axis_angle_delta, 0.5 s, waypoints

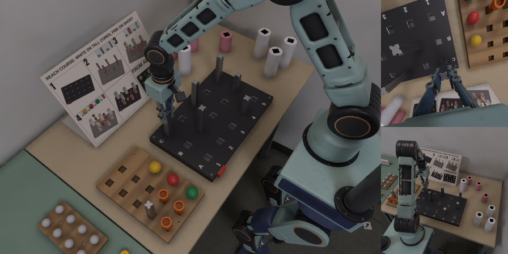R 497 144 138, 1 0 -100, -1 100 0, 19. Camera 84 574 929, 33 -46 -82, -80 -59 0

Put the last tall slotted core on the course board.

position: 0.0 0.0 -0.1; gripper: 2.9
